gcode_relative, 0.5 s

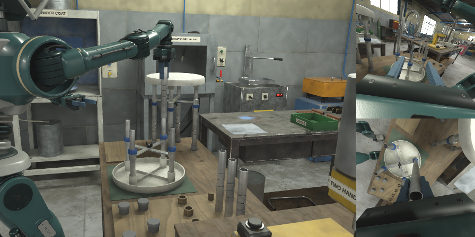R 623 -186 436, 0 0 -100, 99 12 0, 27. L 458 143 292, 12 -99 0, -99 -12 0, 56. Base. Camera -476 -1082 607, 78 58 -25, 60 -80 2

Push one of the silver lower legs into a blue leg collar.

T1 G91 G1 X0.4 Y-1.1 Z-8.1 A0.0 B0.0 C0.0 S0.0
